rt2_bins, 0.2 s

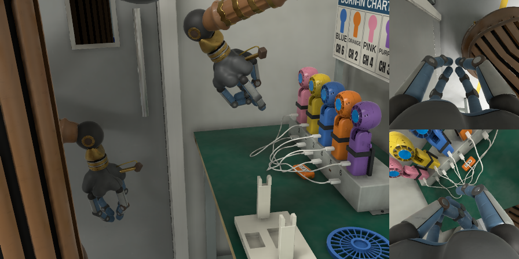R 582 47 1010, 55 -21 -81, -75 30 -59, 0, tips 0 35 115, 20 0 179, -1 -7 139, -20 0 179. L 205 281 670, 16 0 -99, 34 -94 6, 16, tips 0 18 179, 18 0 178, 0 -18 179, -17 0 178. Base. Camera -193 -755 1386, 52 76 -38, 81 -58 -4

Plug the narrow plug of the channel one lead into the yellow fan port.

0 102 126 137 129 127 133 255 128 128 128 128 128 128 128 128 128 128 128 128 128 128 128 128 128 128 234 128 128 128 128 128 128 128 128 128 128 128 128 128 128 128
